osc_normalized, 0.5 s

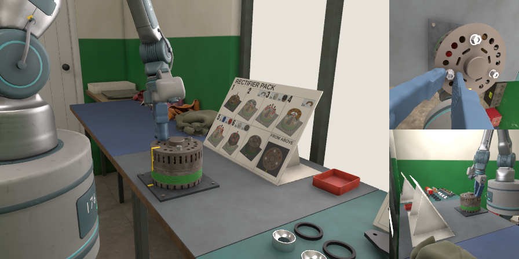R 327 237 133, 5 -26 -97, 20 -94 26, 17. Camera 328 -631 399, 10 96 -27, 99 -11 0

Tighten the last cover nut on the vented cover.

[0.014, -0.008, -0.002, 0.008, -0.009, 0.348, 0.62]
